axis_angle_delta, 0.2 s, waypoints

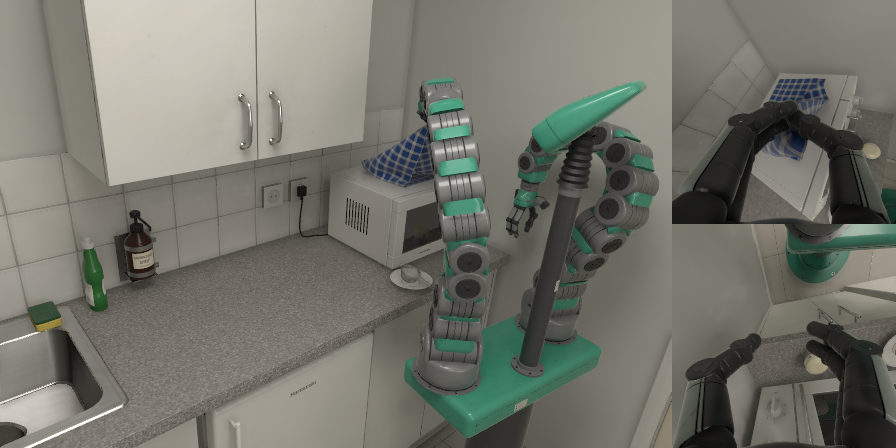R 270 -300 181, 0 0 -100, 0 100 0, 50, tips 0 -34 146, 12 33 147, -12 33 147. L 535 -73 526, 67 -58 -46, -74 -50 -44, 0, tips 0 13 144, 12 6 144, -12 1 146. Camera -706 1106 870, 76 -51 -40, -54 -84 5

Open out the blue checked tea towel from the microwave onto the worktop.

right position: 0.0 0.0 0.0; rotation: -0.99 -0.13 0.07 0.1; gripper: 5.0; thumb: 0.0 0.0 0.0; index: 0.0 0.0 0.0; middle: 0.0 0.0 0.0
left position: -1.1 5.2 3.0; rotation: 0.45 -0.61 0.65 7.0; thumb: 0.0 -1.0 -0.4; index: 0.0 0.6 -0.3; middle: 0.0 1.0 -0.5
